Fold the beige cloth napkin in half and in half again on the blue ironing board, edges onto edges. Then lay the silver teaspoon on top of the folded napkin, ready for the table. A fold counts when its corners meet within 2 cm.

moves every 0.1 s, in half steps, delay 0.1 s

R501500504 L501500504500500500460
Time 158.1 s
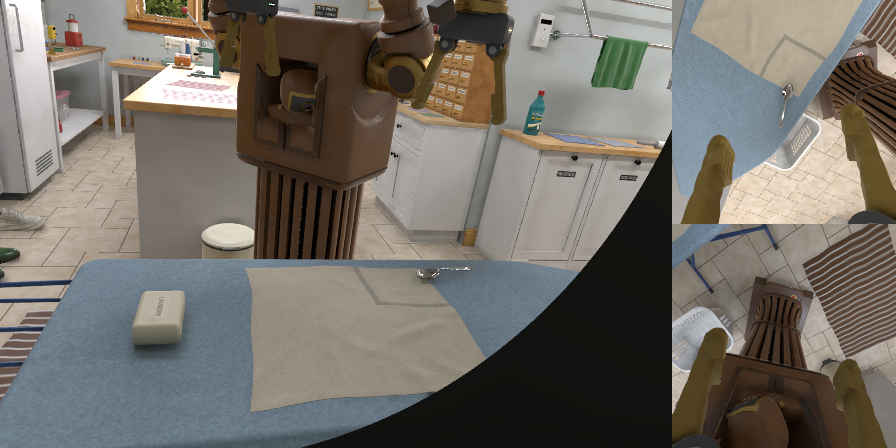C522 R459519472499600500415499553100e420438533 L542520409499600500415499553100e513438476

R503498503 L507514507500504500460
L514540515500510500460
L523576522500516500460
L531604531500522500467
L535622535499526499500e528520430
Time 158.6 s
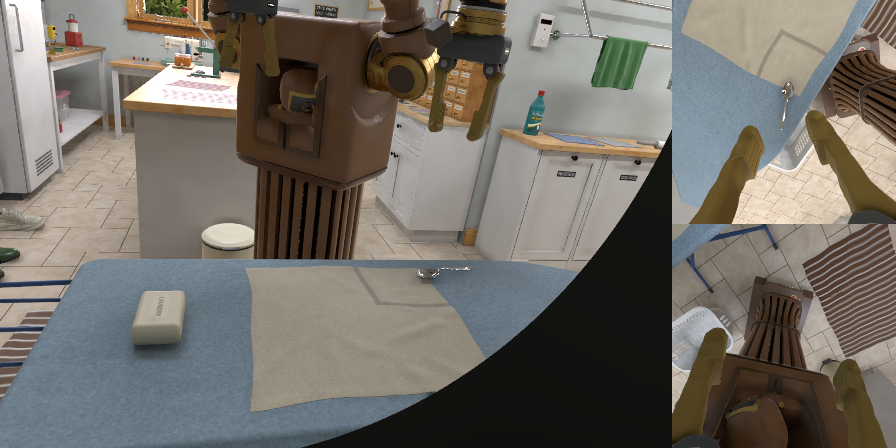C522 R459519472499600500415499553100e420438533 L544529411499600501419499558037e515438475

L538630538499528499500e537526419
L538632538499528499500e547532413
L538632538499528499500e562538405
L538630538499528499500e573548402
L538630538499528499500e583558398
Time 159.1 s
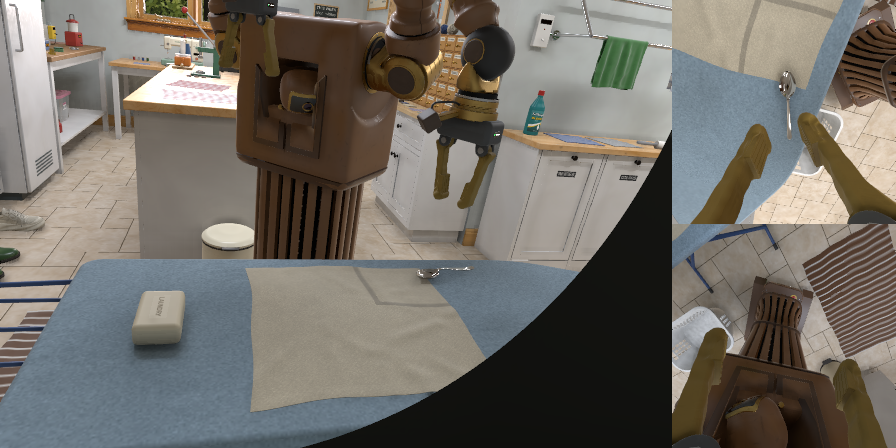C522 R459519472500600500415499553100e420438533 L552557419500600501432499574028e528440462

L535616535497526500500e577564407
L530598529497522500500e562564420
L522564521499514499500e533552442
L512532513499508499500e503536462
hold
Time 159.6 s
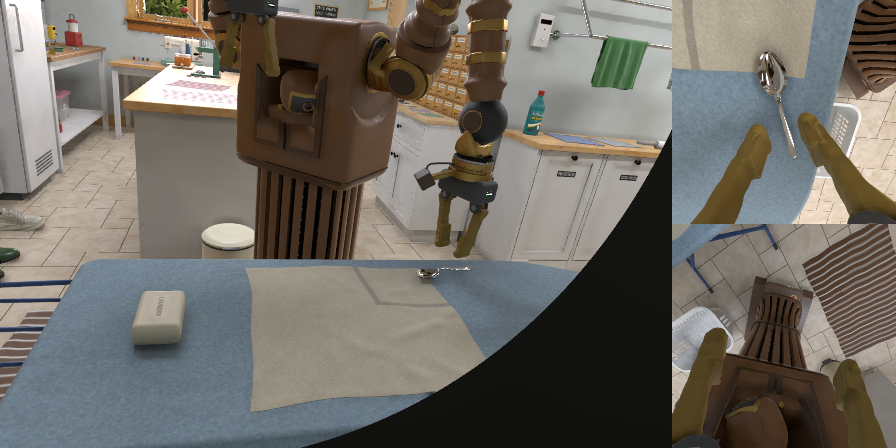C522 R459519472499600500415499553100e420438533 L557578425500600500445499584028e549450447

L504500504
hold
hold
L504498502
hold
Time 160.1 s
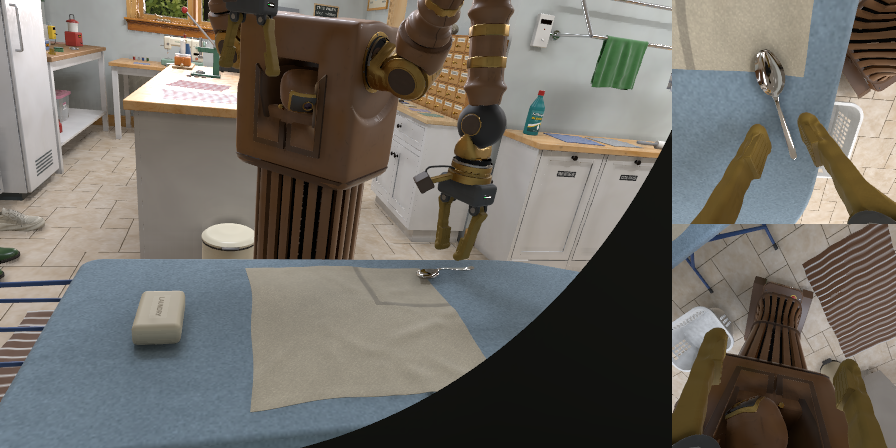C522 R459519472499600500415499553100e420438533 L558579425500600500446500584028e550450446

L506496503
L508496503
hold
hold
hold
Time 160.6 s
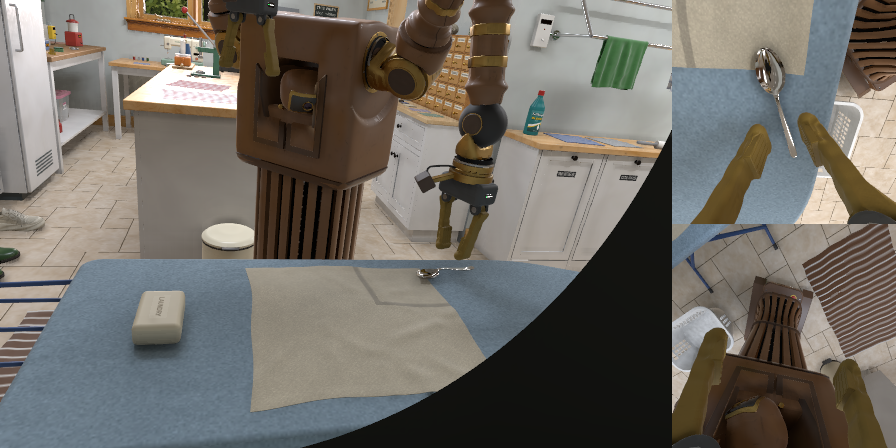C522 R459519472499600500415499553100e420438533 L558579425500600500446500584028e551450447

L503514500500500500500
L501530499500502500500
L501544499
L501548499500502500500
L501542501
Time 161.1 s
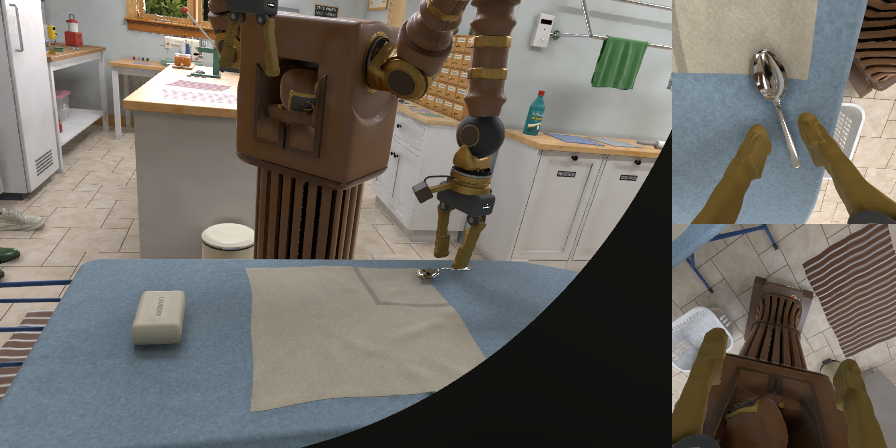C522 R459519472499600500415499553100e420438533 L558585424500600500447500585028e554455442

L503532503
L504518504
hold
hold
hold
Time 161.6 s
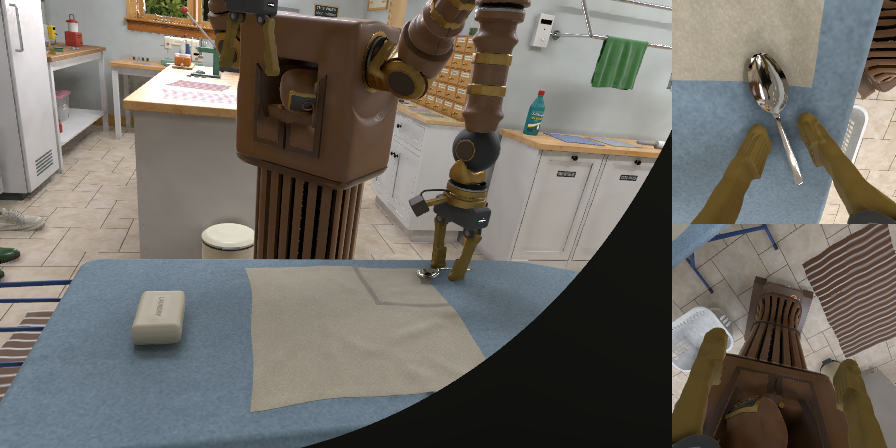C522 R459519472499600500415499553100e420438533 L557589424500600500447500585028e556459440

L504506504500500500490
L504506504500500500490
L504506504500500500490
L504506502500500500480
hold
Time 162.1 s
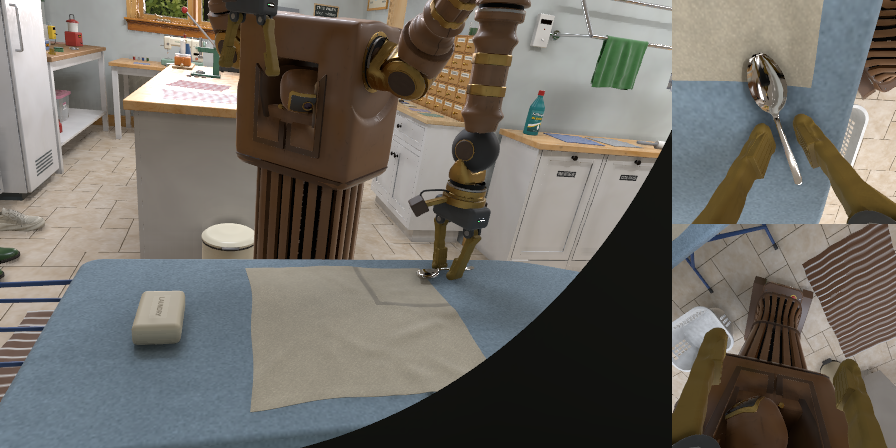C522 R459519472499600500415499553100e420438533 L557589424500600500447500585016e556459440

hold
hold
L504502502
hold
hold
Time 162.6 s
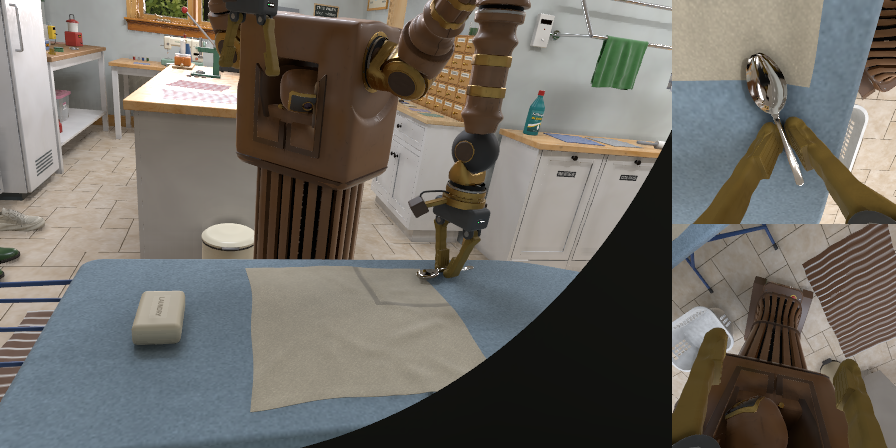C522 R459519472499600500415499553100e420438533 L557589424500600500447500585005e556459440

L510480499
L519458496
L534438490
L552434485
L573458476
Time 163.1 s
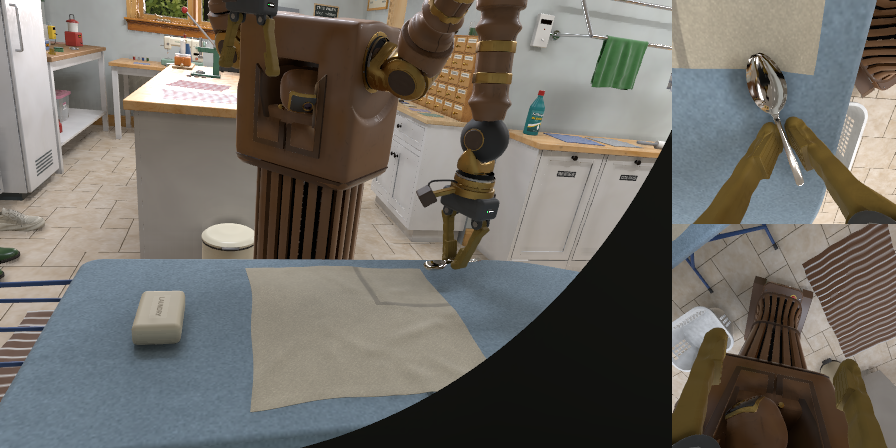C522 R459519472499600500415499553100e420438533 L560583423500600500447500585005e555455443

L586490469
L570524476
L544542486
L520548498
L508544500
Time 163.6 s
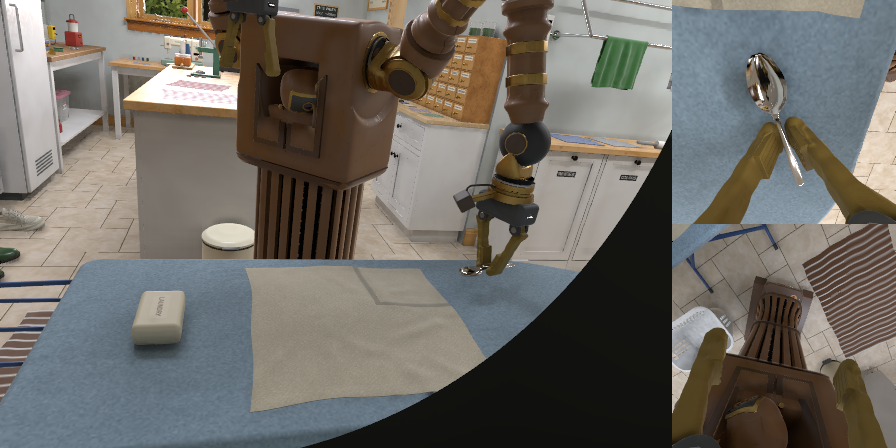C522 R459519472499600500415499553100e420438533 L573585418500600500447500585005e561458442

L504528502
L504514502
hold
hold
hold
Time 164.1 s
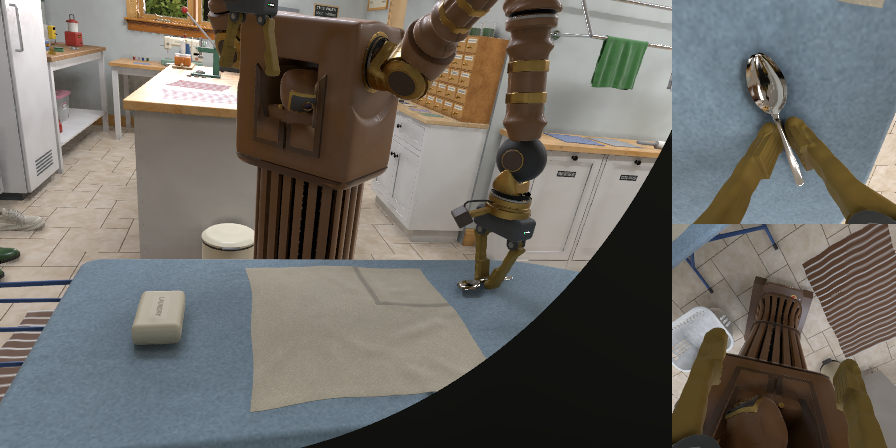C522 R459519472499600500415499553100e420438533 L573589418500600500447500585005e563461440

hold
R503498503500500500460 L504496504500500500520
R501498504500500500460
R503498503500500500460
R503498503500500500460
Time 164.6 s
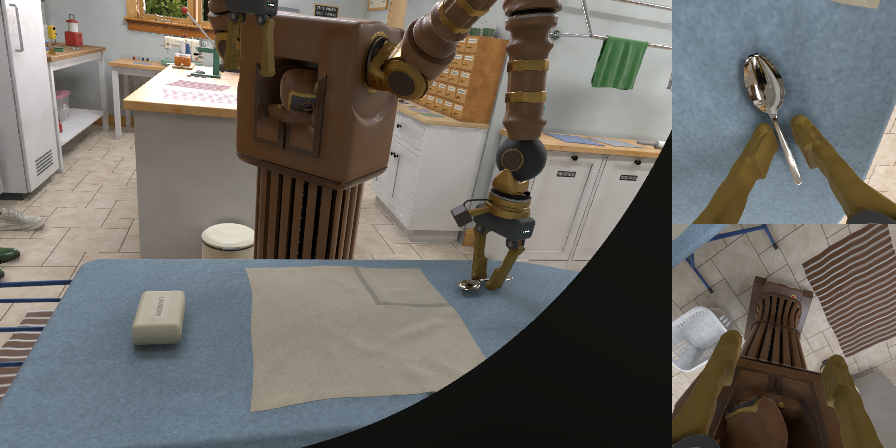C522 R459519472499600500415499553057e420438533 L573588418500600500447500585026e563461440

R503500500500500500469
L504500502
hold
R503498503
Re477524469
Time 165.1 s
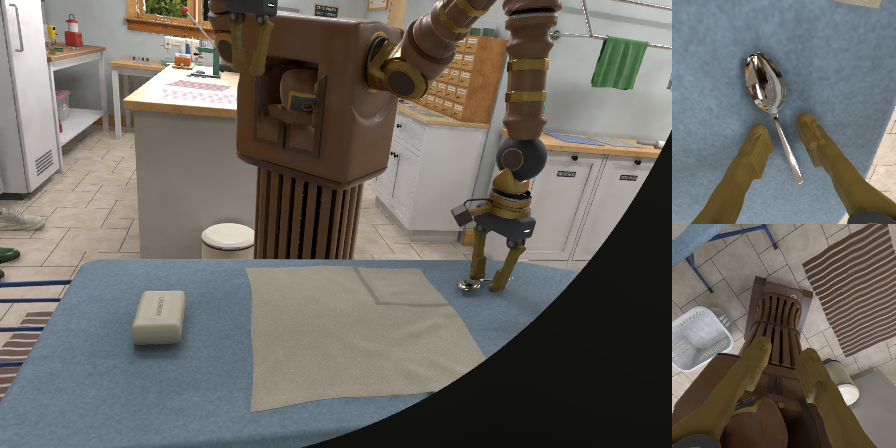C522 R459519472499600500415499553026e420438533 L573589418500600500447500585026e563461440

Re453538459
Re433556445
Re426568438
Re426576435
Re432582435
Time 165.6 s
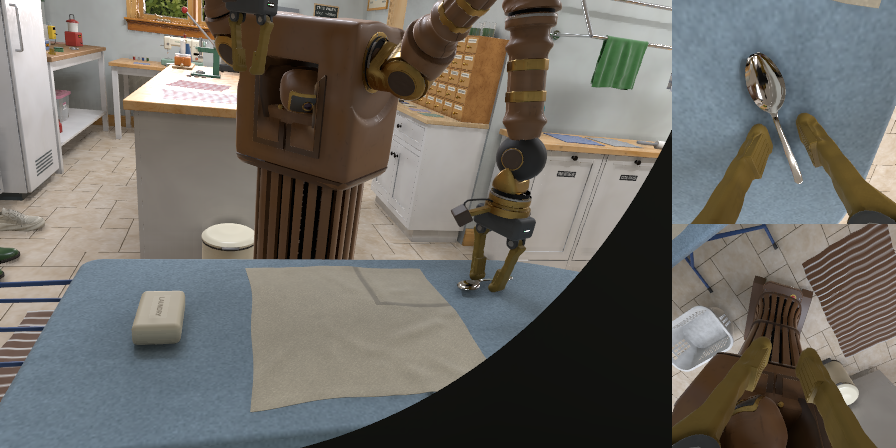C522 R459519472499600500415499553026e412443528 L573589418500600500447500585026e563461440

R504504496497498500500e443582436 L504494502
R508520479494492500500e466570439 L504470502e452492493
R513540461490486501500e490556442 L501446499e438474503
R518562440486478502500e510552437 L492424491e419462512
R521578423481472504500e517556433 L477424478499494501500e410466509
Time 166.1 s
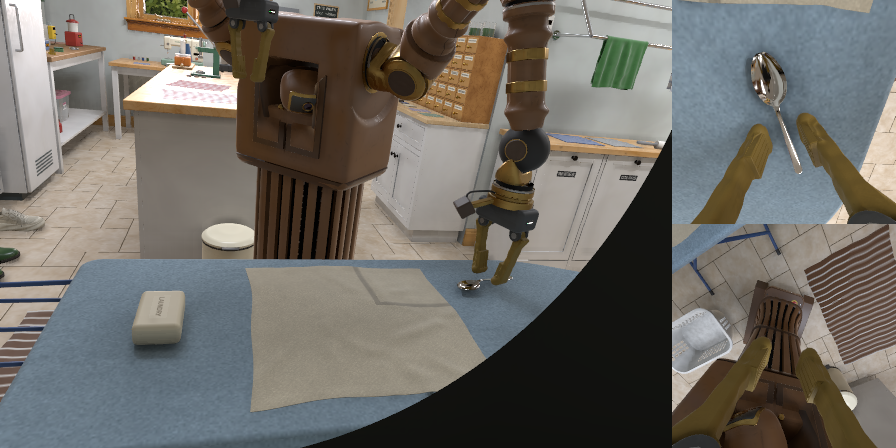C522 R460523467499600497413501549026e403455518 L573584418500600500447500585026e561458442

R523586410479468503500e521564429 L455448457493482504500e412486497
R523590407477468505500e522568430 L434474438488468505500e417506481
R523590407476468503500e522572433 L415496423484460506500e415524470
R525588409476468503500e524574437 L406502413483458508500e407534464
R523588407476466503500e524578440 L399506408483458508500e400540462
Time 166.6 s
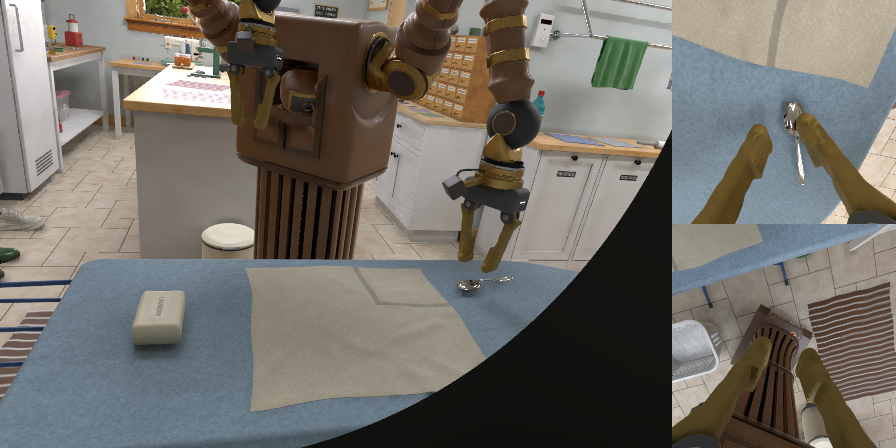C522 R465541448499598483404504528026e409465506 L561576406498600493433504574026e549452444

R523588407476466503500e525582442 L397506407483458508500e394546465
R525590406476466503500e526586446 L397506407483456508500e388552467
R525588409476468503500e525596447 L397506407483456508500e382560473
R525588409476468503500e523606451 L397504407481456509500e375568477
R523588410476468503500e524610456 L397504407480458508500e372578482
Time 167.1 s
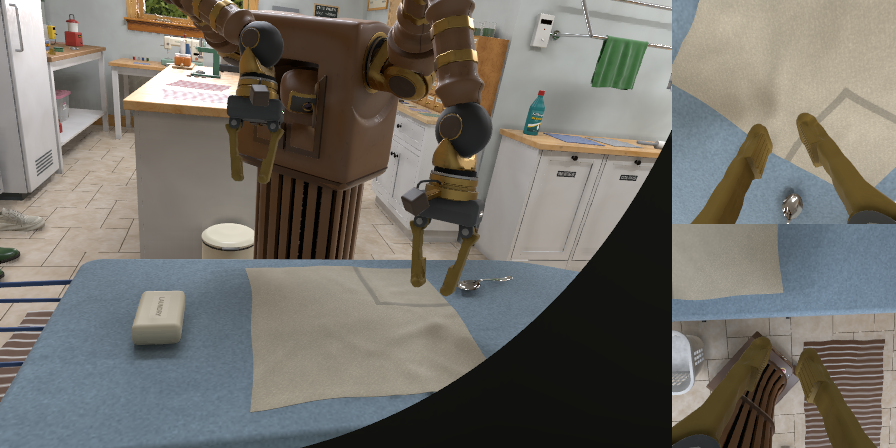C522 R470560428502595468400504504026e416478495 L539577386497598481413507549026e531458440

R523588410476468503500e530608462 L397504407480458508500
R523582416479468503500e534604469 L397506407481458506500
R520568430481474504500e532594476 L397504407481458509500
R515550448486480502500 L397504407481458509500
R507528472490488501500 L399502408481458509500
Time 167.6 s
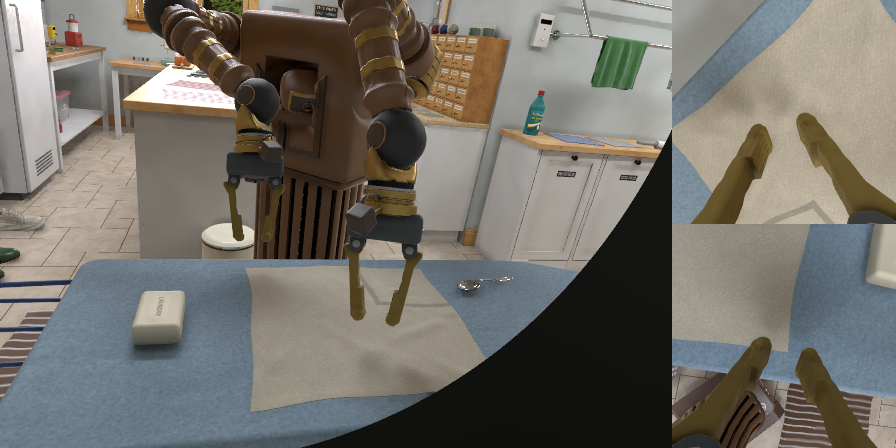C522 R474578410509590456402501482026e423496488 L517579365501595468402507519026e508471439

L399502408481456506500
L399502408481458506500
R501498504 L401502417481460506500
L418502432484466506500
L440500452487474504500
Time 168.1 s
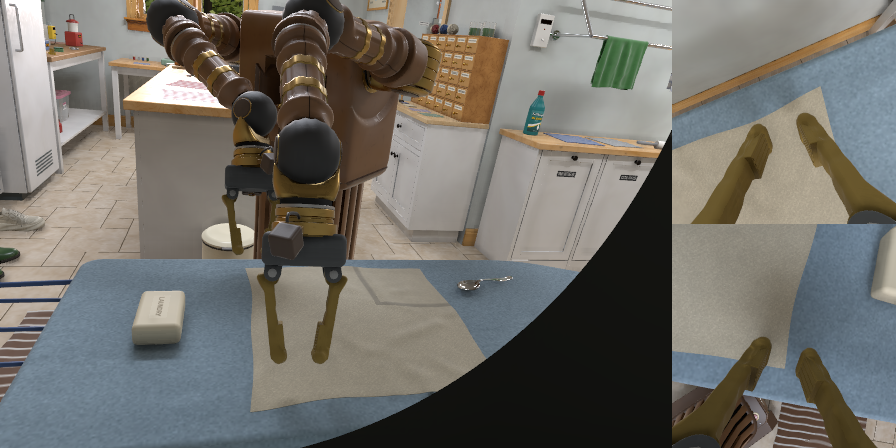C522 R475580407510588454402500478026e424500487 L495580345507591459401502487026e492493440

L468496475
hold
L504494504496498501500
hold
hold
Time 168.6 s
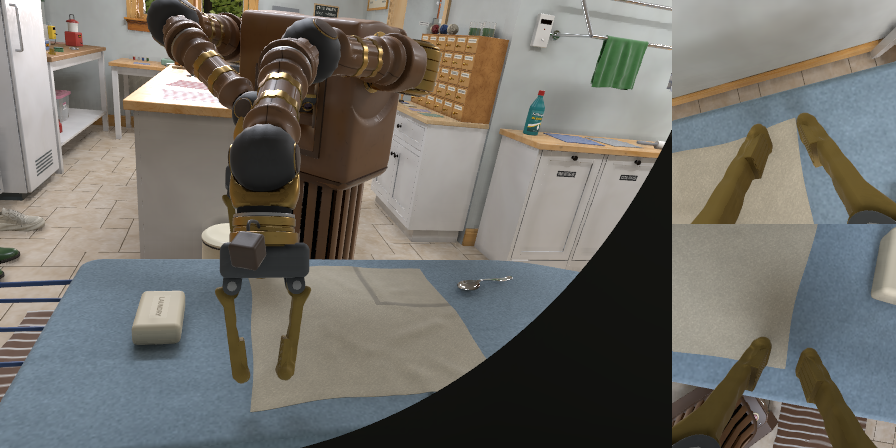C522 R475580408510588454402500478026e424500487 L489581340511589456402501478026e492504439

hold
hold
L504494507
R503496509
L504494507
hold
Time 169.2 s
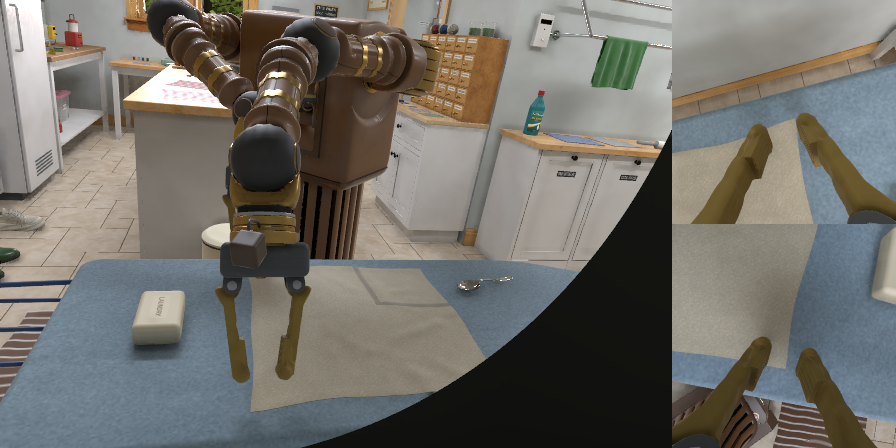C522 R475580408510588454402500478026e424500487 L489580339510589455402500478026e491504439

hold
R503518506497500500500 L504514513
R505538506 L502532517499500501500
R505548506 L504544519
R504542504 L504540513
R503526506 L505524512499500501500
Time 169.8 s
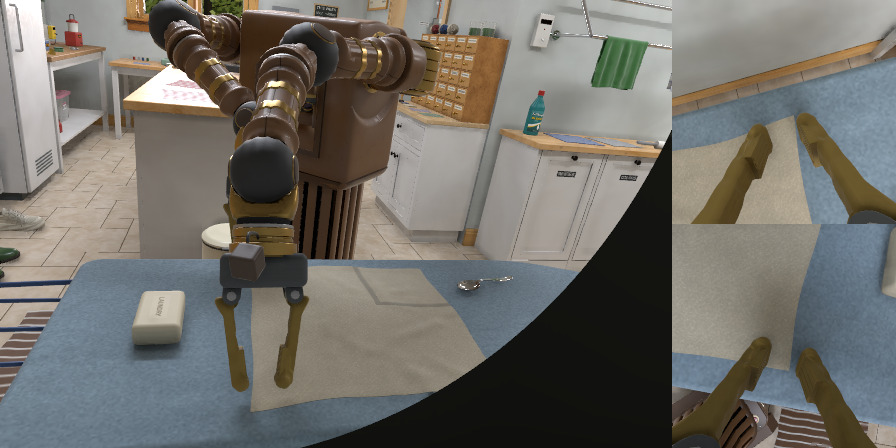C522 R475585408511588453402500478026e425503486 L489585340510589455402500478026e491506439

L505508509
R501510507
hold
hold
R501512507501500501474 L505506509501500501474
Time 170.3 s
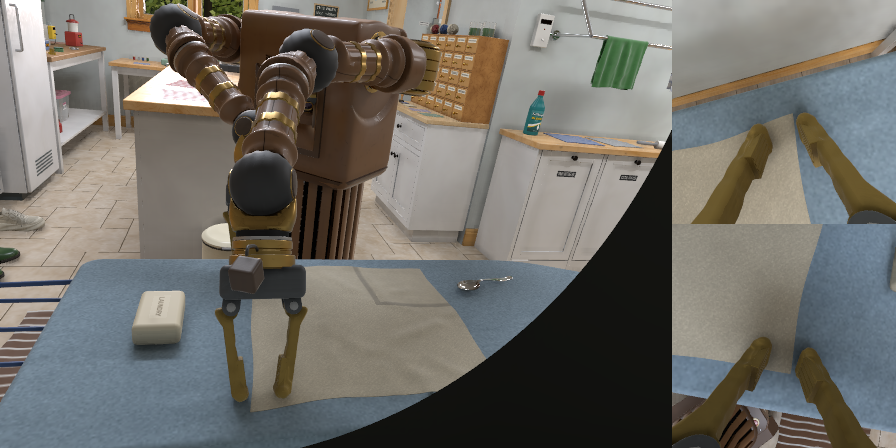C522 R476587408511587452402501479026e426504486 L489587341511588454402500478026e491508439

R501514507 L505508509
hold
L501508507
hold
hold
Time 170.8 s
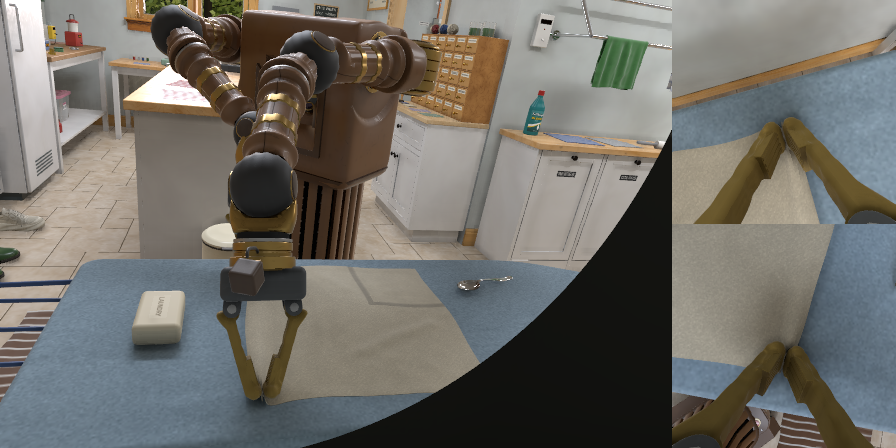C522 R476588408512587453402502478001e426505486 L489588341511588454402501478002e491509439

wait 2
R495488510504500504500e497518500 L501484513504500504500
R494466514508500506500e491506503 L498462518508500506500
R488440514511500503500 L491436517508500506500
R487424512514500501500 L490418515507500507500
R486430508516498494500 L490428512509502516500
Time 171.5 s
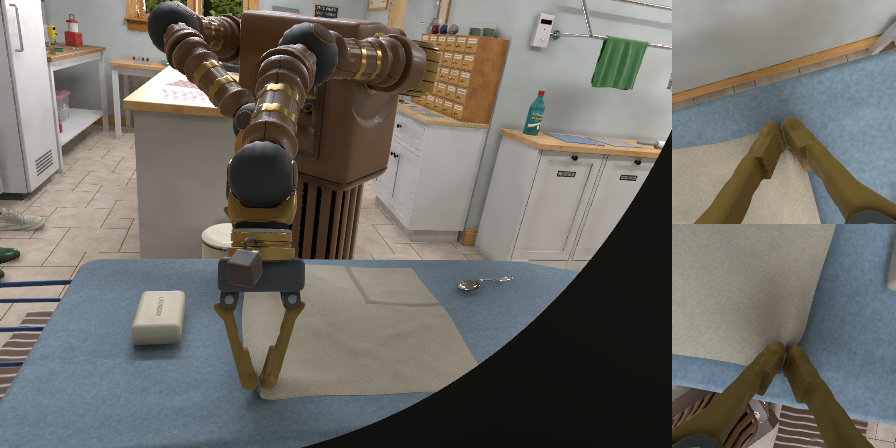C522 R475584409510589456402500478001e424502486 L487584342509590457402499479002e491504439

R486446502517496489500 L490446507512504527500e548496464
R484452501518496487500 L490452504513506534500e555500460
R483446502515496489500 L486444502510506534500
R476428500512498495500 L477424502502506526500
R466410499507500502500 L469406502497504517500
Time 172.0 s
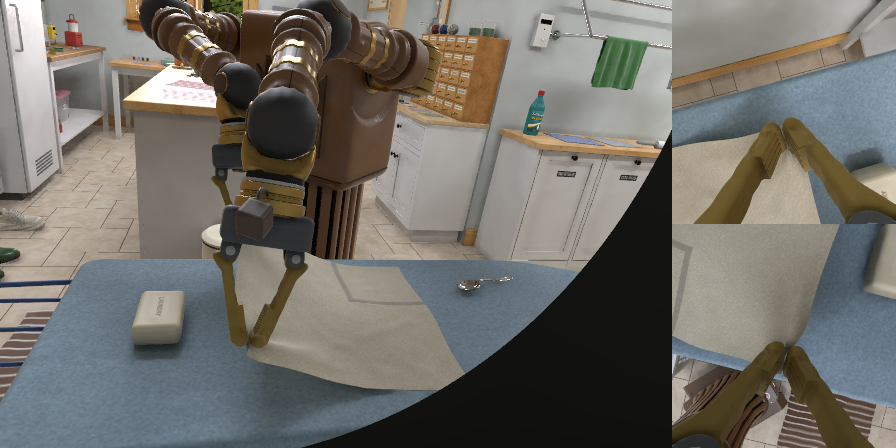C522 R471570409517593468403510477002e419498488 L483570341490593464403483481002e497493437

R462396497504500504500e500478503 L465394500491502511500
R462396497503500506500e503480503 L465392500488500508500
R468408497503500506500e508486503 L469406502488500508500
R475426499e511492500 L476424503490500507500
R484454501e511506498 L488454505
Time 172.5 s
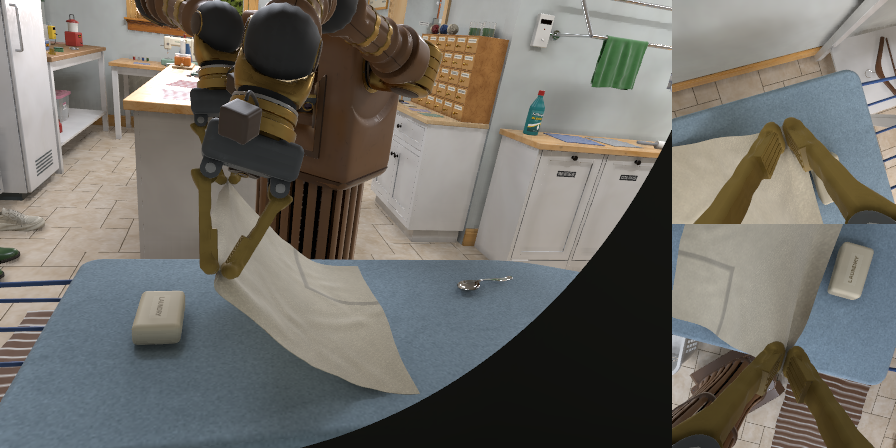C522 R464552408515594471403508477002e417490490 L476551340484590459405475484002e496485440

L497476506
hold
hold
R503498506
hold
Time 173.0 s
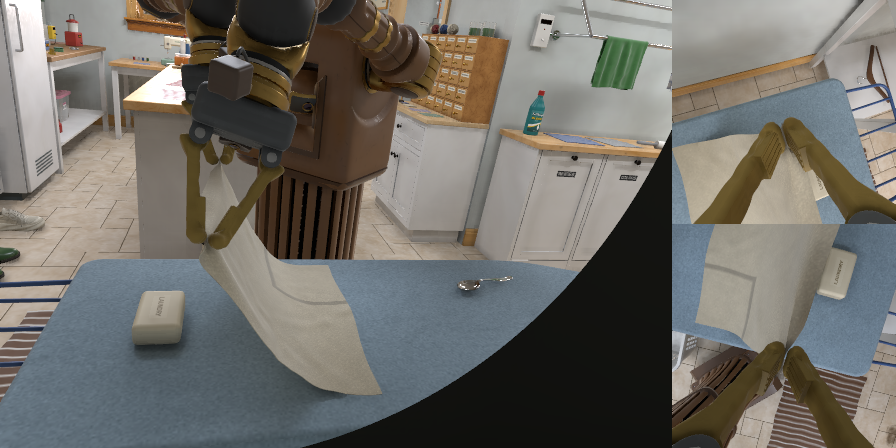C522 R462546407514595471403507477002e417488491 L474546339482589457405473484002e496483441

hold
L504498510
L504500510
hold
hold
